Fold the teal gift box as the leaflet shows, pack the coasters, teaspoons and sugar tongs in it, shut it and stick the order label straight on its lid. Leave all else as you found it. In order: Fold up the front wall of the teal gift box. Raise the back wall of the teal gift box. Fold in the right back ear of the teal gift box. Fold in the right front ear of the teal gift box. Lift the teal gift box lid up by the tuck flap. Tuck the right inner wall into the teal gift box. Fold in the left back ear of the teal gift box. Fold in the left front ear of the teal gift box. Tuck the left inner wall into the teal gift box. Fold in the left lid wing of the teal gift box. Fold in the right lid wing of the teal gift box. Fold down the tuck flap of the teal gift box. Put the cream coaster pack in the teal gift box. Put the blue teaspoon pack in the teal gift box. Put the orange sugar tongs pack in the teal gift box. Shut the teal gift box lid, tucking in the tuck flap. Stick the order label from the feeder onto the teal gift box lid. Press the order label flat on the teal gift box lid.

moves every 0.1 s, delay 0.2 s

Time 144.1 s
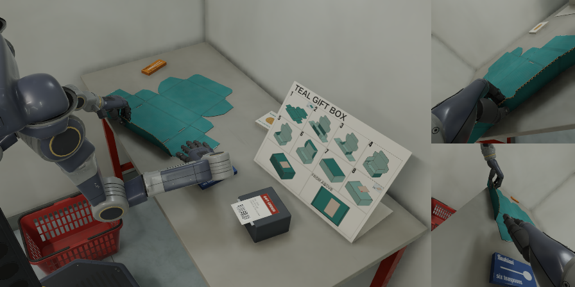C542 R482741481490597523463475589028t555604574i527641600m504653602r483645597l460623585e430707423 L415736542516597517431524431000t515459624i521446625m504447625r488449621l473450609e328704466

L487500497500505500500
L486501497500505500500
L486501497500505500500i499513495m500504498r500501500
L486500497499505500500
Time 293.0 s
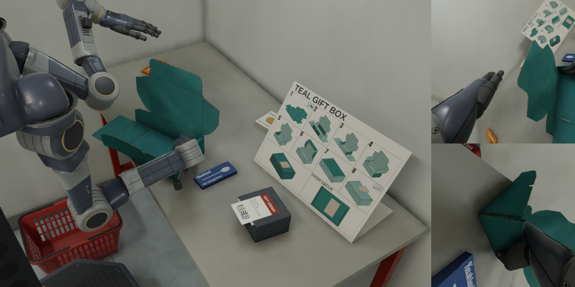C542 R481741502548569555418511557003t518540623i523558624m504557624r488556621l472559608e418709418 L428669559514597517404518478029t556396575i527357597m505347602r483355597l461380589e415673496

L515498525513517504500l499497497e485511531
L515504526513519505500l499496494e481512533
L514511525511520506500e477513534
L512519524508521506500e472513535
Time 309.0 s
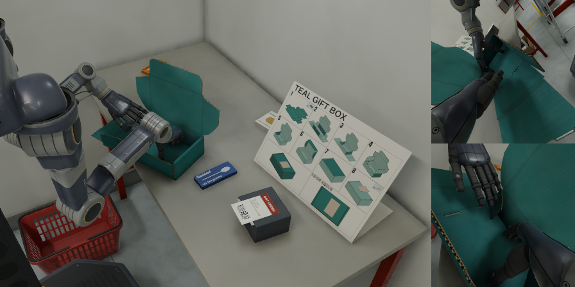C542 R456745511501600501518499598091t515493624i521598625m504598624r487600622l472600605e412708420 L414745547523597512419512558029t556396574i527357596m504347602r483355597l459375582e350710494

L480501510489499502500
L480501508490499502500
L478502505492497502500r501499500e495499508
L475501502494494502500
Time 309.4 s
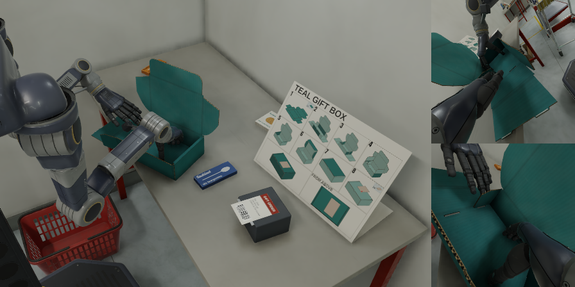C542 R456745511501600501518499598091t515493624i521598625m504598624r487600622l472600605e412708420 L405746550520598496419519555029t556396574i527357596m504347602r482356597l460377585e350709501

L473500497497491501500
L472500494499489501500
L471499493500488501500
L472499491500488501500
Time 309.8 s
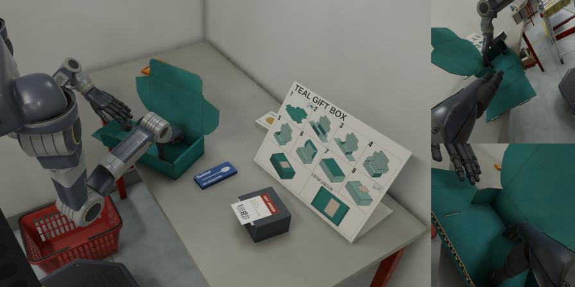C542 R456745511501600501518499598091t515492624i521598625m504598624r487600622l472600605e412708420 L394746550519598491413521544029t556396574i527357596m504347602r483355597l461377586e348710496

L475499485500488501500
L478500480500488501500
L480500474500488501500
L481500470500488502500
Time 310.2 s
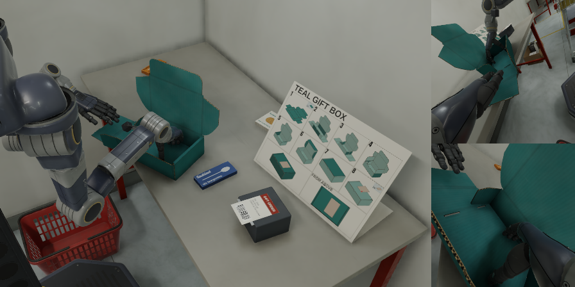C542 R456745511501600501518499598091t515493624i521598625m504598624r487600622l472600605e412708420 L382745545520598495406521527029t556396574i527357596m504347602r483355598l461377586e351710483

L483500470500488502500
L483500472499488502500
L483500471499488502500
L485501470499490501500
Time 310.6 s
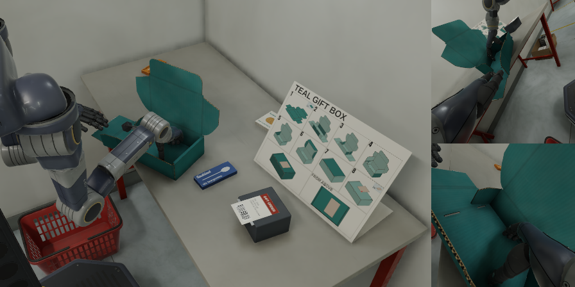C542 R456745511501600501518499598091t515493624i521598625m504599624r487600622l472600605e412708421 L374745533519598499402519509029t556396574i527357596m504347602r483355598l461377586e358707466

L489503470499493501500e519487477
L492505472498495501500
L497505474498497500500
L501505478498498500500
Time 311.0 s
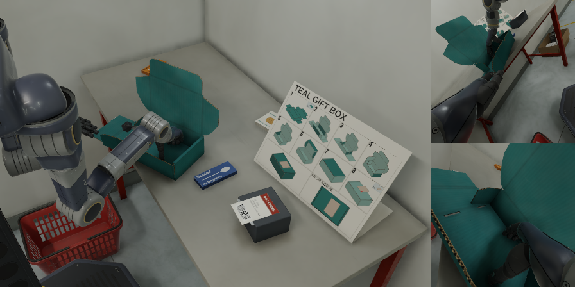C542 R456745510501600501518499598091t515493624i521598625m504599624r487600622l472600605e412708421 L367746520518598500402518495029t556396574i527357596m504347602r483355598l461377586e366701455

L507504484
L511503489
L513502491
L513501493
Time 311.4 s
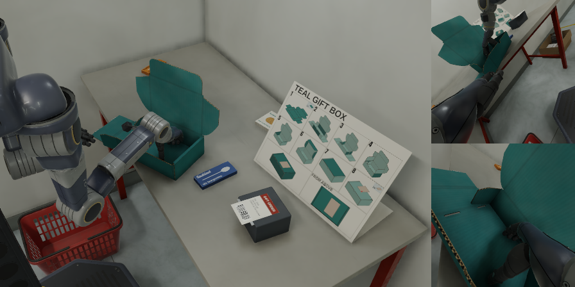C542 R456745511501600501518499598091t515493624i521598625m504599624r487600622l472600605e412708421 L369748511518598498402518492029t556396574i527357596m504347602r483355598l461377586e369697448

L509501496
L505501498
hold
hold
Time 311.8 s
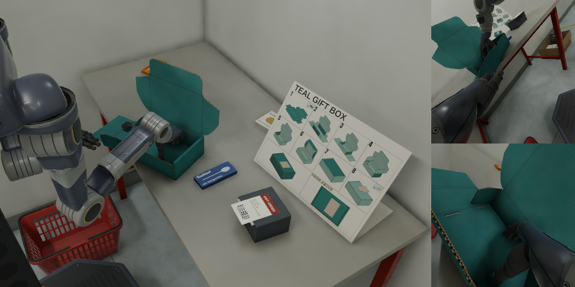C542 R456745510500600501518499598091t515493624i521598625m504599624r487600622l472600605e412708421 L373749509518598498402518492029t556396574i527357596m504347602r483355598l461377586e370694445

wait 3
L501501501
L501502502
hold
hold
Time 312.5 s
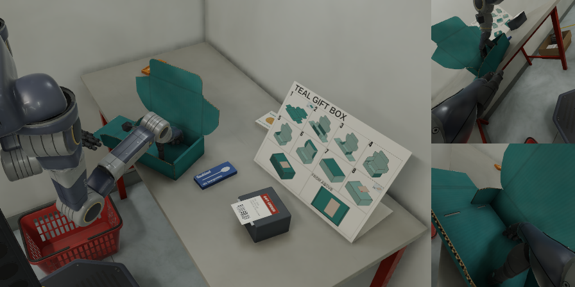C542 R456745510501600501518499598091t515493624i521598625m504599624r487600622l472600605e412708421 L373749509518598498402518492029t556396574i527357596m504347602r483355598l461377586e370694445

hold
L501500500
L502500501
L504500502
L505500503
L506500505
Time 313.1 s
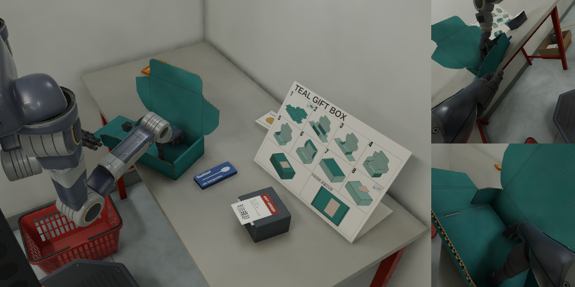C542 R456745510501600501518499598091t515493624i521598625m504599624r487600622l472600605e412708421 L374749509518598498402518493029t556396574i527357596m504347602r483355598l461377586e370694445

L507500508499501501500r500499499e500504506
L506499511r499500500
R500514496 L505498512499501501500r499501501
L506497512499502502500r499502502
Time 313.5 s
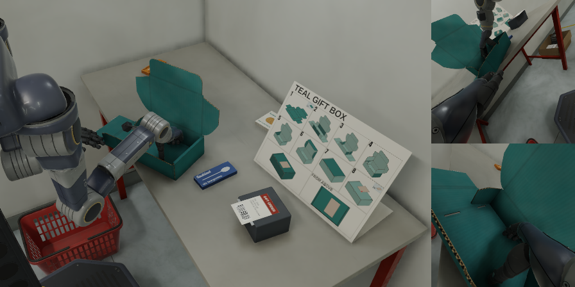C542 R456745510500600501518499598091t515493624i521598625m504599624r487600622l472600605e412708421 L376749513517599497402517493029t556396574i527357596m504347602r483354597l461377586e369696447

L506496512499503502500r499501500
L507496512499503502500r500499498
L508497511499503502500
L509497511499503503500
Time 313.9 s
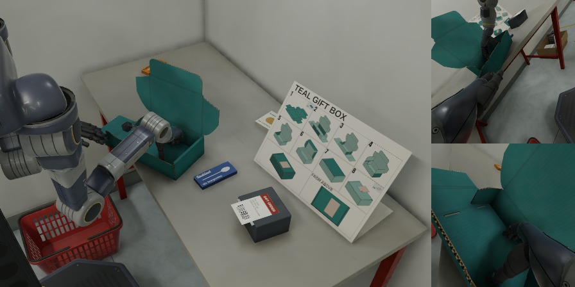C542 R456745511501600501518499598091t515493624i521598625m504599624r487600622l472600605e412708421 L378747518514599495401514497029t556396574i527357596m504347602r482357599l461377586e365699452

L510496510499503503500
L511496510499503502500m500501501r499498498
L511497510499503502500m500499500r500499500
L511496509499503503500r500500501
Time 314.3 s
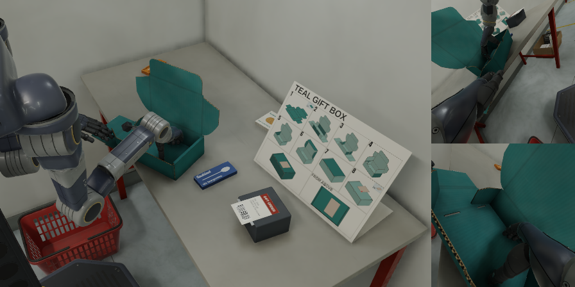C542 R456745511501600501518499598091t515493624i521598625m504599624r487600622l472600605e412708421 L383746522509599492400510502029t556396574i527357596m505348603r482354596l461377586e361703456

L511495508498503503500m499499499
L511495507498504503500m498501501r500500499
L512496506499504504500r500499498
L513496505499504504500m498498498
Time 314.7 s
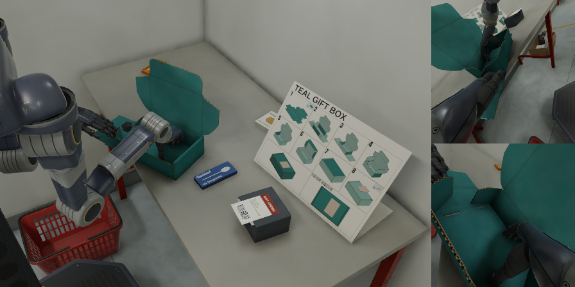C542 R456745511501600501518499598091t515493624i521598625m504598624r487600622l472600605e412708421 L387744526504599490400505508029t556396574i527357596m505348604r482355598l461377586e357706462

L513496503498504503500m499498498r500499498
L514496502497504503500m499497496
L514495501498504504500
L514495500498504504500m500498497
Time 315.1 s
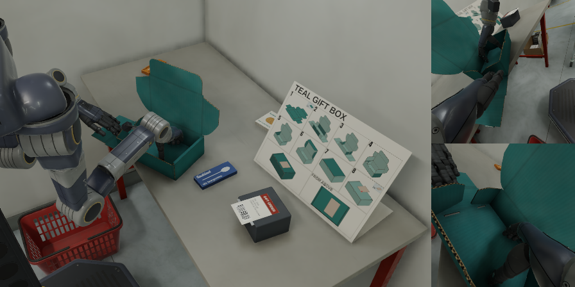C542 R456745511501600501518499598091t515493624i521598625m504598624r487600622l472600605e412708421 L392742527498599487401500513029t556396574i527357596m503347603r483357600l461377586e353708469

L514495499498504505500m501497495r500497497
L513494498498504505500i500499500m501499498
L512494498498504505500m501500499r500497496
L513493497499505504500r500498497
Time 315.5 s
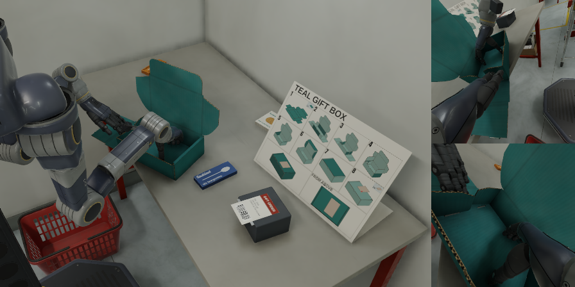C542 R456745511501600501518499598091t514492624i521598625m504598624r487600622l472600605e412708421 L397739526489598484402492520028t556396574i526357598m504349606r483355598l461377586e350709477

L513493496500505504500m500500499r500500499
L512493494501504504500m500496495r500501501
L511494492502504504500i501499498m500495494r500501501
L510494491503505504500i501498498
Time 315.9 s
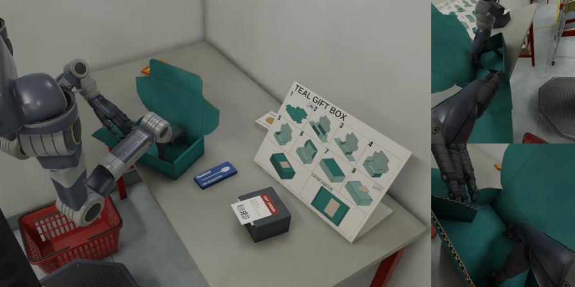C542 R456745511501600501518499598091t515492624i521598625m504598624r487600622l472600605e412708420 L402737525482597485404487526027t556396574i526357598m504352609r483355597l461377586e348710484

L508494490503505504500i501499498
L506496490
L505497491501502501500i501499498
L503499494501502501500i501499499
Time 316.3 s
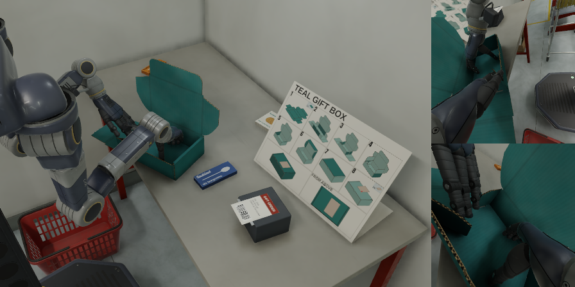C542 R456745511501600501518499598091t515492624i521598625m504598624r487600622l472600605e412708420 L405735521476597489407481531028t556396574i526357597m504350606r483355597l461377586e347710486

L502500497i501500501
L501500498i501500501
Li501501501
Li501501501
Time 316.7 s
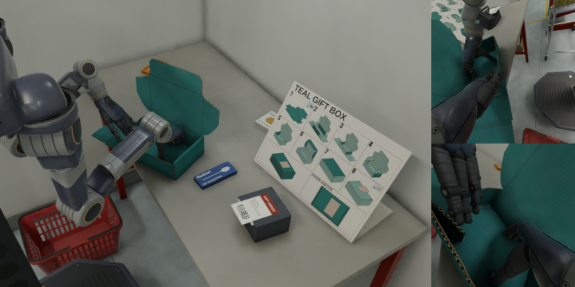C542 R456745511501600501518499598091t515492624i521598625m504598624r487600622l472600605e412708421 L405734519475597491408480532029t556396574i526356596m504350606r483355597l461377586e347710486

Li501501501
Li501500500
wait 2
L500500499
L500501498
L499501498
L499500498
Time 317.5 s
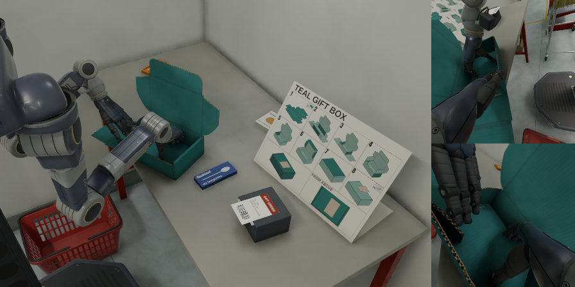C542 R456745511501600501518499598091t515492624i521598625m504598624r487600622l472600605e412708420 L405734519476597491408480532029t556396574i527356596m504350606r483355597l461377586e347710485

L499500498i501501500
hold
hold
hold
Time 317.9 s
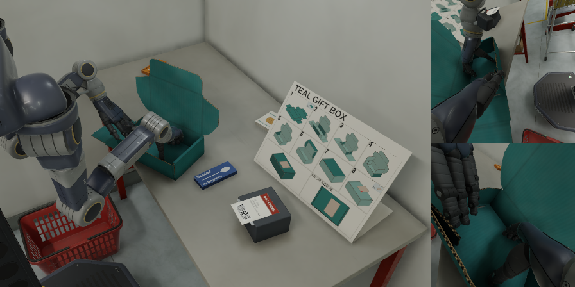C542 R456745511501600501518499598091t515492624i521598625m504598624r487600622l472600605e412708421 L405734518476597491407480532028t556396574i527356596m504350606r483355597l461377586e347710484

L500500501i502500500
L500499503
L499499506499499499500
L498498509498498498500
L496498510498497498500
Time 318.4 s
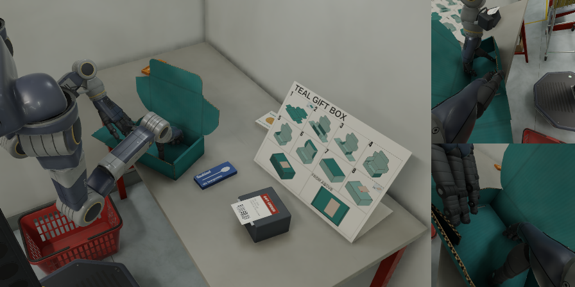C542 R456745511501600501518499598091t515492624i521598625m504598624r487600622l472600605e412708421 L404734520477597489407481531028t556396574i528356596m504349606r483355597l461377586e347710485

L494499510498497498500i500500501
L492502509498496497500
L489504508498495496500i499501502
L488505505499495495500
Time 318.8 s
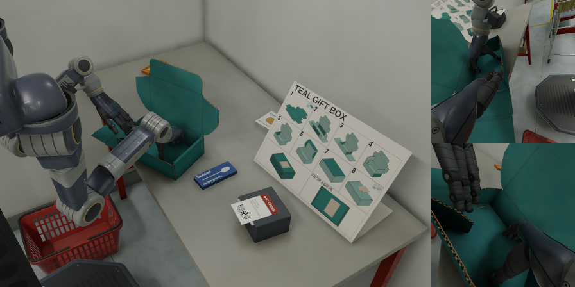C542 R456745511501600501518499598091t515492624i521598625m504598624r487600622l472600605e412708420 L402734524481597486405485527029t556396574i528356596m504349606r483355597l461377586e348710485

L487507504500495495500i499501501
L486508503501496495500
L485508502503496494500i500500499
L483509501504495492500i500499499e514495471
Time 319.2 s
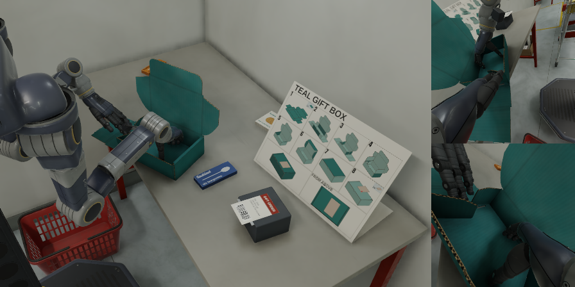C542 R456745511501600501518499598091t515492624i521598625m504598624r487600622l472600605e412708421 L396737526490598484402493520028t556396574i527357598m504349606r483355597l461377586e350709477

L480509500505494492500
L478509497505494492500
L477509492504493493500
L475510488503491493500
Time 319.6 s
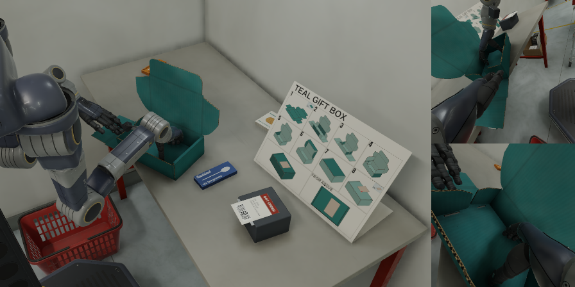C542 R456745511501600501518499598091t515492624i521598625m504598624r487600622l472600605e412708421 L388741526503600491401505512028t556396574i527356597m504349606r483355597l461377586e356706464

L473511486502491493500
L473512486502491493500
L474515487502491492500e520492492
L476518488503492491500
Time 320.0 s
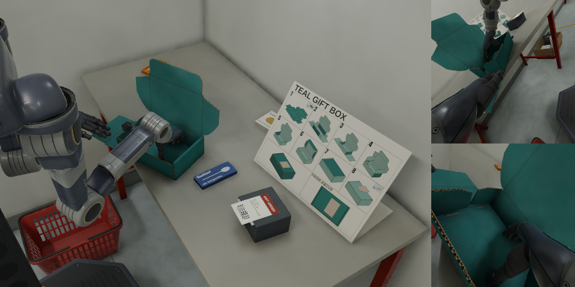C542 R456745511501600501518499598091t515492624i521598625m504598624r487600622l472600605e412708421 L377745520516599496401516498028t556396574i527356597m504349606r483355597l461377586e365701455

L478521489503492490500
L480524491502493490500
L482525494502494491500
L488524499502495492500
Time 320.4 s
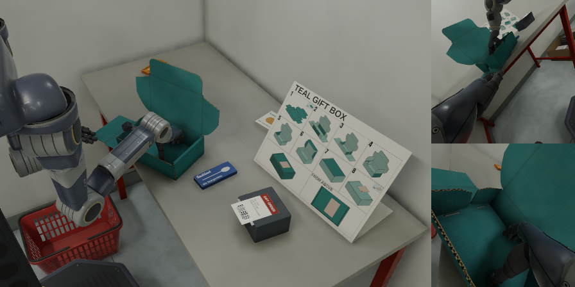C542 R456745511501600501518499598091t515492624i521598625m504598624r487600622l472600605e412708421 L366755515533594504407533486028t556396574i527356597m504349606r483355597l461377586e370701456

L493523503502496492500
L496523508501498493500
L499522512501499494500m500500499
L501519514501499495500
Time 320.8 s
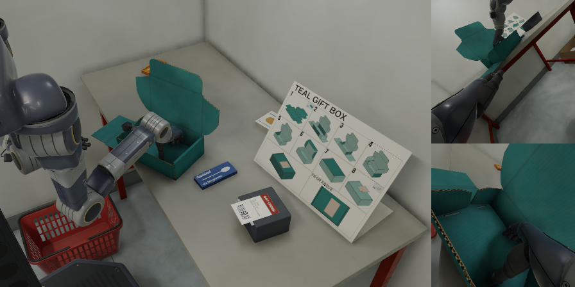C542 R456745511501600501518499598091t514492624i521598625m504598624r487600622l472600605e412708421 L364765518544589509412545483028t556396574i527356597m504349606r483355597l461377586e367704463

L503516514501499496500m500500499
L507510514501500497500m500495494
L511504514
L512501515
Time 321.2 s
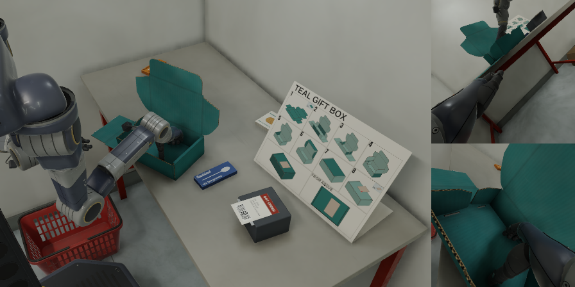C542 R456745511501600501518499598091t514492624i521598625m504598624r487600622l472600605e412708421 L366771524550586510415551483028t556396574i527356597m504351607r483355597l461377586e363707469

L514500514
L513500513
L510499511
L506499508m500500499
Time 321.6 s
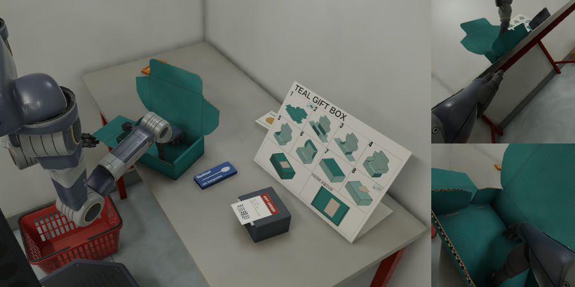C542 R456745511501600501518499598091t514492624i521598625m504598624r487600622l472600605e412708421 L371771530549586510415550483028t556396574i527356597m504349606r483355597l461377586e361707470

L504500504
Lm500500499
Lm500495494
hold
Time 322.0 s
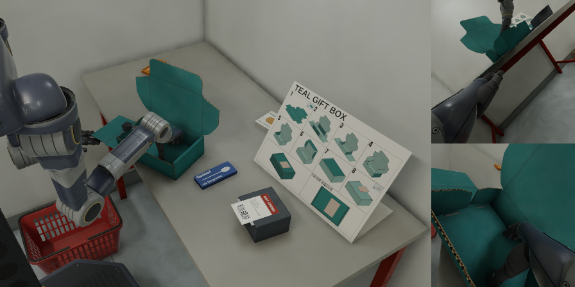C542 R456745511501600501518499598091t514492624i521598625m504598624r487600622l472600605e412708421 L372771532549586510415550483027t556396574i527356597m504352609r483355597l461377586e360707470

hold
L500499500
L500498500
L500494500
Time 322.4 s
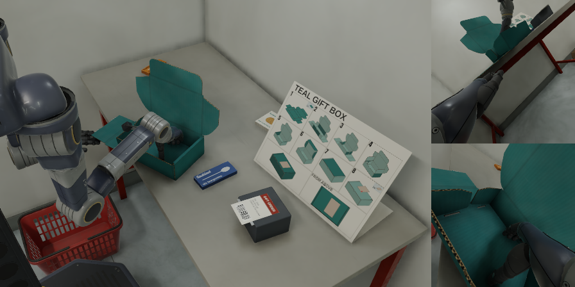C542 R456745511501600501518499598091t514492624i521598625m504598624r487600622l472600605e412708421 L372771532549586510415550483028t556396574i527356597m504349606r483355597l461377586e360707470

L501491501m500500499
L501490501
L501489501500501500500m500500499
L500488501499502500500m500495494
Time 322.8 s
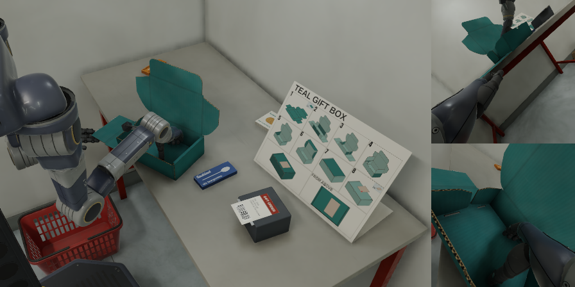C542 R456745511501600501518499598091t514492624i521598625m504598624r487600622l472600605e412708421 L372767532549586510415550483027t556396574i527356597m504352608r483355597l461377586e361707469

L501487501
L502485502500502500500e503500500
L502484503500503500500
L502483504500504501500
